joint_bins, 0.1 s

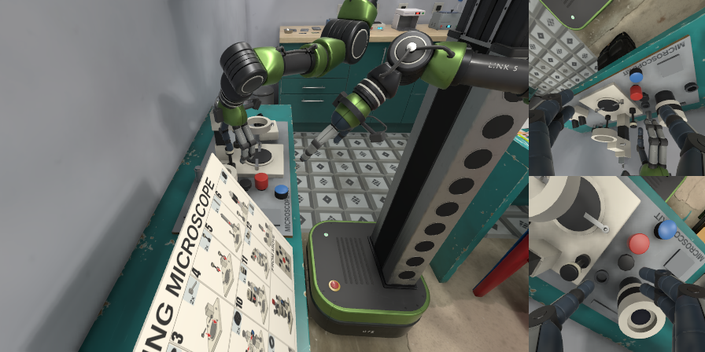R joints -45 28 68 -38 -96 -94, 509 123 912, -5 1 -100, -69 72 4, 57, tips 0 -38 146, 12 36 147, -12 37 147. L joints -25 -48 141 -37 -60 -84, 294 167 962, 38 -32 -87, 64 77 0, 109, tips 0 64 146, 12 -63 147, -12 -62 147. Torso joints 714. Base. Camera 394 696 1279, 6 -78 -62, -100 -6 -2

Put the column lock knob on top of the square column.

127 131 116 129 129 140 115 128 128 128 128 128 128 128 128 128 128 128 128 128 128 128 221 128 128 128 128 128 128 128 128 128 128 128 128 128
